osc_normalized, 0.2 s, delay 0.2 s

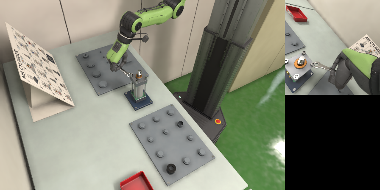R 566 -216 156, -14 -8 -99, 99 -6 -13, 0, tips 18 37 106, 19 54 108, 7 44 65, -10 42 58. Base. Camera 1082 345 881, -50 -40 -77, -66 75 3

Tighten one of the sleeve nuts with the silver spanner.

[-0.004, 0.009, -0.001, 0.000, 0.000, 0.000, 1.00, 0.000, 0.000, 0.000, 0.000, 0.000, 0.000, 0.000, 0.000, 0.000, 0.000, -0.006, 0.004, 0.000, 0.000, 0.000]
